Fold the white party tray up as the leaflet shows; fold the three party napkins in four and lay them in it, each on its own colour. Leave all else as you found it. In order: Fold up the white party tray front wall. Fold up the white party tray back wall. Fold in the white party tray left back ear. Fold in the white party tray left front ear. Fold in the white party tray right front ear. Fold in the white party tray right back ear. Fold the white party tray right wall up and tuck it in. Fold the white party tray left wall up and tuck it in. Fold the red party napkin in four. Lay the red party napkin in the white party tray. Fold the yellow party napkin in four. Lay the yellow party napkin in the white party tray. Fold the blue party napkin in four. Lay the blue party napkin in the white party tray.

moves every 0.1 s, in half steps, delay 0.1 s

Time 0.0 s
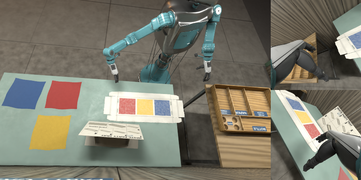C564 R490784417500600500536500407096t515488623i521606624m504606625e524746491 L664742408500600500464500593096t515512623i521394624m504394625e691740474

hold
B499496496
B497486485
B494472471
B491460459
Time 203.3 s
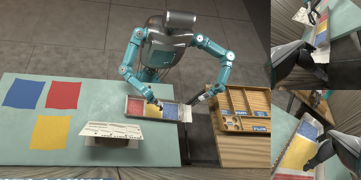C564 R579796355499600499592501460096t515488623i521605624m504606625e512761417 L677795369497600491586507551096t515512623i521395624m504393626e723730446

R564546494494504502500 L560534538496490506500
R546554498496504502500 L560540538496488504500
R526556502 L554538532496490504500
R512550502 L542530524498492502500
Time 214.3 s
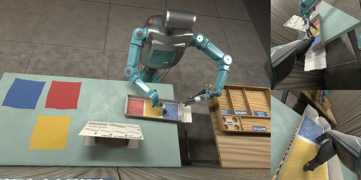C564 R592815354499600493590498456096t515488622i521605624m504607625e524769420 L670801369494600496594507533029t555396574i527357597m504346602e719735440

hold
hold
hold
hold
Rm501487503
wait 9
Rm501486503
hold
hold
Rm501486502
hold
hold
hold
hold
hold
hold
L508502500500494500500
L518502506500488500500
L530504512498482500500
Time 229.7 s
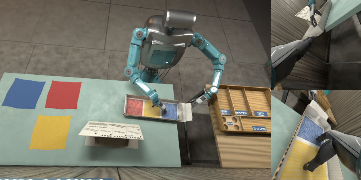C564 R592815354499600493590498456096t516490622i521605624m504607625e524768420 L681820370486597482580522555030t555396574i527357598m505346602e719749453

Li500497495
hold
Li500497496
Li500496494
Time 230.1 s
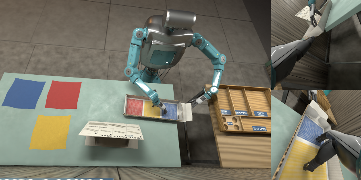C564 R592815354499600493590498457096t516489622i521605624m504607625e524768420 L681820369486597482580522555029t555396574i526357598m505346602e719749453

Li500496494
Rm501492502
Li501496493
Li501496493
Li501496493
Li501496492
Li501495491
Li501495490
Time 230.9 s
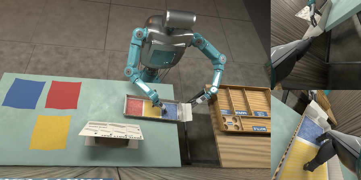C564 R592815354499600493590498457096t516489622i521605624m504607625e524768420 L681820370486597482580522555030t555396574i526357598m505346602e719749453

Rm501492503 Li501497492
Li501497494
hold
Li501497497
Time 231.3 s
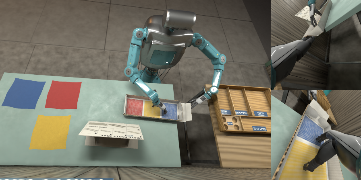C564 R592815354499600493590498456096t516489622i521605624m504606625e524768420 L681820370486597482580522555030t555396574i527356591m505346602e719749453

hold
Li501498499
hold
Li501498499
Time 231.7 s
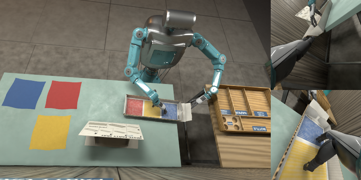C564 R592815354499600493590498456096t516489622i521605624m504606625e524768420 L681819370486597481580522555031t555396574i527355592m505346602e719749453

Li501498499
Li501499499
L498498498500502500500i501499499
L498492496502504500500i501499499
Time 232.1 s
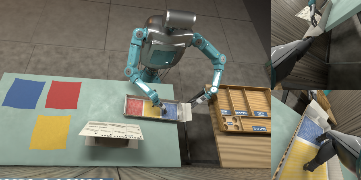C564 R592815354499600493590498456096t516489622i521605624m504606625e524768420 L681819370486597481580522555030t555396574i527356594m505346602e719749453

L498484494502508498500i501499500
L496476492502510496500i501499500
L494470490502514496500i501499499
Rm501493502 L492470490502514498500i502497497
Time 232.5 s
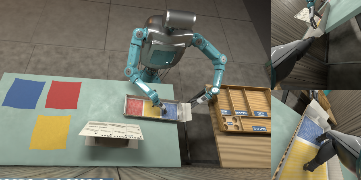C564 R592815354499600493590498456096t516489622i521605624m504606625e524768420 L681816369487598484584519551028t555396574i526359600m505346602e719748452

L488470490504514500500i502495495m500499499
L484470490506514498500i503494493
L480470492506514498500i503494493
L478474492506512498500i503495494e496488478
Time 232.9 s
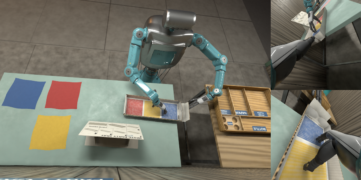C564 R592815354499600493590498456096t516489622i521605624m504606625e524768420 L679809367489599488589516543029t555396574i526359599m504346602e718747448

L476478494506512498500i503495494m500499498
L476482494506510498500i502496495
L476484496504510496500
L476484496504508496500i501499499m500499498
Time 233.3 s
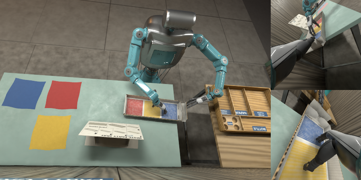C564 R592815354499600493590498456096t516489622i521605624m504606625e524768420 L674804366490599493592512537031t555396574i528353593m504348604e717745444

L474486494504508496500i499503503m501498497
L474488494504506494500i498504504m501496495
L474490496502506494500
L474490496502506496500i499501501m500496495
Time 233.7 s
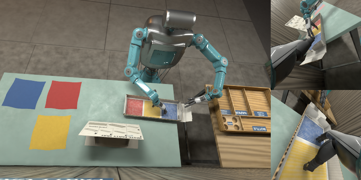C564 R592815354499600493590498456096t516489622i521605624m504606625e524768420 L669801366493600495594508533029t555396574i527356596m504348604e716744440

L472490496502506496500
L472492496502504496500m500498497
L474496496500504494500
L476500494500506492500
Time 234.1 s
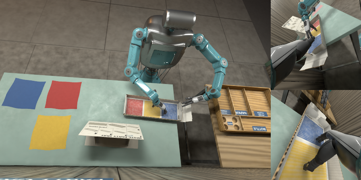C564 R592815354499600493590498456096t516489622i521605624m504607625e524768420 L663799366496600497595505529029t555396574i527357596m504347603e714744437

L474504494500508492500m500498497
L476508492500506490500m500498497
L480510492498506490500m500498497
L486514492500506488500m500497496
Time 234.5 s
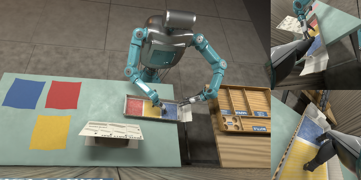C564 R592815354499600493590498456096t516489622i521605624m504607625e524768420 L658800365503600496597498525029t555396574i527357596m504348604e712745434

L492516494500506486500
L496514494500506488500
L498512496500504492500
Lm500497497
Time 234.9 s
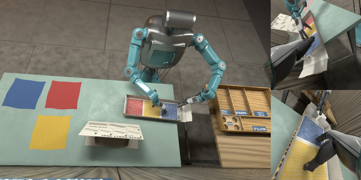C564 R592815354499600493590498456096t516489622i521605624m504607625e524768420 L657802364511599495597490521029t555396574i527357596m504348604e709745431

Lm500498497
Lm500497497
Lm500500499
Lm500501500
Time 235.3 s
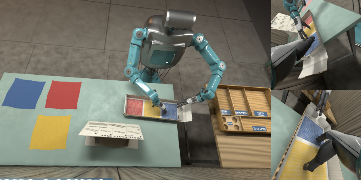C564 R592815354499600493590498456096t516489622i521605624m504606625e524768420 L657803364512599495597489520030t555396574i527357596m504346601e709745430

Lm500501501
hold
hold
hold
hold
L500502496
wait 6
Rt502503501
hold
hold
hold
hold
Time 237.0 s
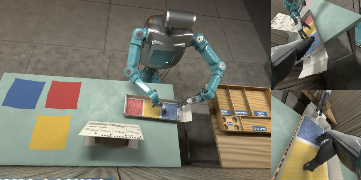C564 R592815354499600493590498456096t516490622i521605624m504606625e524768420 L657803364512599495597489520030t555396574i527357596m504347602e708745430

Rm500492502
hold
hold
hold
hold
hold
Rm501493502
hold
hold
hold
Rt503502500
hold
Rm502492502
hold
hold
Rm501492502
hold
hold
hold
hold
Rm501492503
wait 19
Rm500491502
hold
hold
Rt502503501
hold
Rm501492502
hold
hold
hold
hold
hold
hold
hold
hold
hold
Rm502492502
hold
hold
hold
Rm501492503
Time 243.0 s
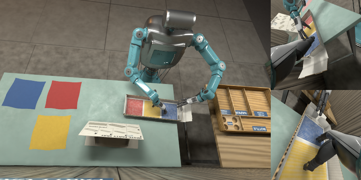C564 R592815354499600493590498456096t516490622i521605624m504607625e524768420 L657803364512599495597489520030t555396574i527357596m504347602e708745430

hold
hold
hold
hold
hold
Rm501492502
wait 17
L514496496502498502500
L528490496502496502500
L548484496504494504500
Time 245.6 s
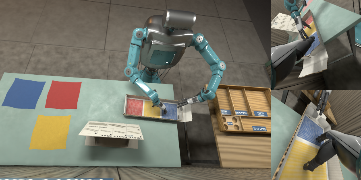C564 R592815354499600493590498456096t516490622i521605624m504606625e524768420 L659802364511599496597490521030t555396574i527357596m504347602e709745430

Rm501492502 L560482496506492504500
L566484494506490504500e518480514
L564490494506492504500
L568496492504492504500
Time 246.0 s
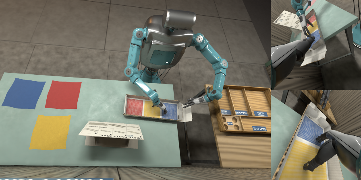C564 R592815354499600493590498456096t516490622i521605624m504606625e524768420 L671798364509600500596492527030t555396574i527357596m504347602e712742433

L570502490504490504500
L576510490502490504500
L576516492500490504500
L570520494498490502500
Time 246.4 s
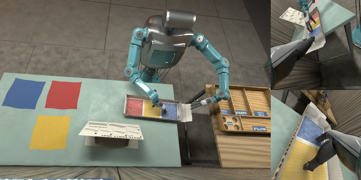C564 R592815354499600493590498456096t516490622i521605624m504606625e524768420 L686799362505600502594495533030t555396574i527357596m504347602e714741435

L558526494498492502500
L540544494498494506500
L520558494496494510500
L508562496496496508500
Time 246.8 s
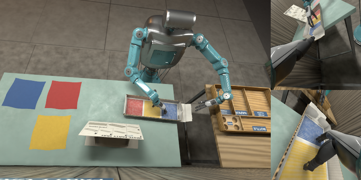C564 R592815354499600493590498456096t516490622i521605624m504606625e524768420 L696806361501600501593499538030t555396574i527357596m504347602e714743436

L504554496498498506500
L500534496
L498516498
L492514496498500502500
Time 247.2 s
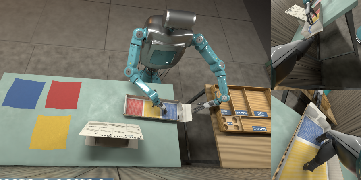C564 R592815354499600493590498456096t516490622i521605624m504606625e524768420 L697814361497600499592503539030t555396574i527357596m504347602e710748434

L482522496496502506500
L468536494496502510500
L458546494494504514500
L452546494494504516500
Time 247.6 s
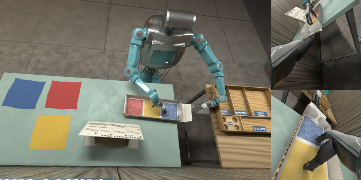C564 R592815354499600493590498456096t516490622i521605624m504606625e524768420 L692820361491600497592509538030t555396574i527357596m504347602e708751434

L452542492494504514500
L450534490496506510500e468518480
L448530490498508508500e466514478
L458522490498508506500e472510480
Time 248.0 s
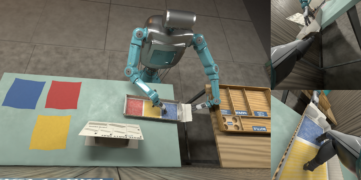C564 R592815354499600493590498456096t516490622i521605624m504606625e524768420 L681827359482598493592519534030t555396574i527357596m504347602e701757430

L470516492498504504500e478508486
L484508494498502502500e488504494
Li500501501e496502498
Rm500492502
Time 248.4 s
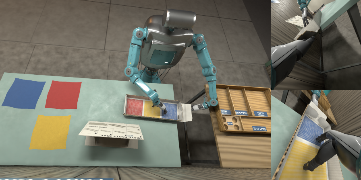C564 R592815354499600493590498456096t516490622i521605624m504606625e524768420 L675830358479597492593522531029t555396574i526357597m504347602e696759427

Li501500500
Li500499500
hold
hold
Rm501492502
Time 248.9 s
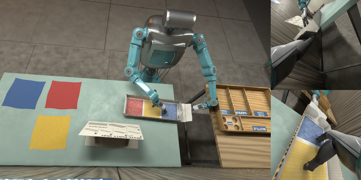C564 R592815354499600493590498456096t516490622i521605624m504606625e524768420 L675830358479597493593522530030t555396574i527356597m504347602e696759427

L500498498i500500499
L498492496502502498500i500500499
L496488496i500500499
L494482496502502498500
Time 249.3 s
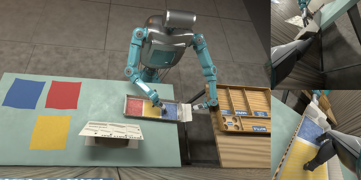C564 R592815354499600493590498456096t516490622i521605624m504606625e524768420 L675829358480598493593522530029t555396574i526357597m504347602e697758428

L496482496502502496500i500499500
L498480496i501498499
L496480498502500498500
L494480498502500498500
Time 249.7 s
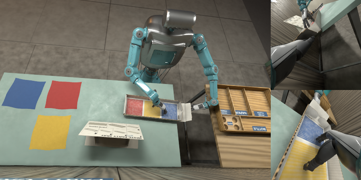C564 R592815354499600493590498456096t516490622i521605624m504606625e524768420 L675825358482598494594519529029t555396574i527357598m504347603e700756429

L494482498500500498500i500502501
Rm502493503 L494484498i501497496m501497497
L494490498i501495494
Li501493492
